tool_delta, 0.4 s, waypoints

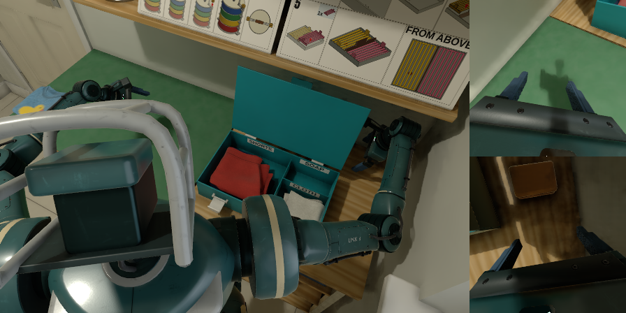R 430 838 605, -18 94 29, 45 -18 87, 110. L -300 769 757, 60 69 41, 11 44 -89, 77. Base. Camera 1679, 1 82 58, 100 -1 0

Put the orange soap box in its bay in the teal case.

R562498546515546510500 L500500500 B500500500
